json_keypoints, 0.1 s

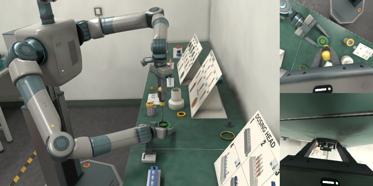R 601 47 18, 8 90 -44, -100 9 0, 91. L 592 80 187, 0 -1 -100, -76 65 -1, 29. Base. Camera 963 -1026 780, -37 82 -44, 93 37 -9
{"right": {"points": [590.7, -60.8, 70.2, 655.9, 41.7, 18.0, 545.2, 51.6, 17.5]}, "left": {"points": [591.9, 81.6, 307.1, 573.4, 96.0, 187.0, 610.4, 64.5, 187.3]}, "base": [0.0, 0.0, 0.000]}

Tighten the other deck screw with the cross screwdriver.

{"right": {"points": [591.4, -60.3, 69.8, 651.4, 42.6, 17.0, 550.4, 51.3, 16.8]}, "left": {"points": [592.6, 81.1, 299.3, 587.8, 89.9, 179.3, 596.5, 71.9, 179.3]}}
